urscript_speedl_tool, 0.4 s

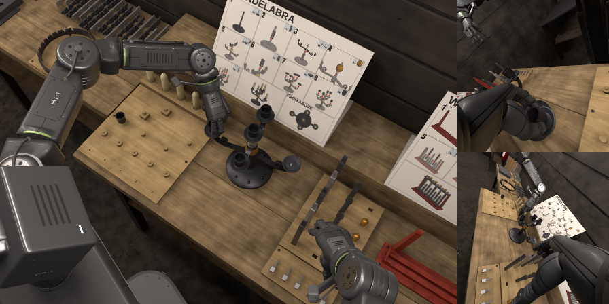R 191 867 220, 0 100 0, -18 0 98, 81, tips 13 -10 103, 18 89 104, 3 89 105, -11 90 102, -24 88 86. L -35 1036 623, 0 100 0, -42 0 91, 24, tips 14 -21 104, 21 -58 105, 5 -58 105, -8 -35 47, -18 -35 43. Base. Camera 1190, 1 89 46, 100 -1 0

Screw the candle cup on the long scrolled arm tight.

speedl(in_tool([0.003, 0.001, -0.001, 0.00, 0.00, 0.00]), a=5) # right
rq_move(0) # right
set_thumb([0.000, 0.000, 0.000]) # right
set_index([0.000, 0.000, 0.000]) # right
set_middle([0.000, 0.000, 0.000]) # right
set_ring([0.000, 0.000, 0.000]) # right
set_little([0.000, 0.000, 0.000]) # right
speedl(in_tool([0.002, 0.003, 0.001, -0.03, 0.01, -1.92]), a=5) # left
rq_move(146) # left
set_thumb([0.000, 0.015, 0.001]) # left
set_index([0.000, -0.016, 0.001]) # left
set_middle([-0.002, -0.017, 0.001]) # left
set_ring([0.000, 0.000, 0.000]) # left
set_little([-0.001, 0.003, 0.003]) # left
set_base([0.000, 0.000, 0.000])
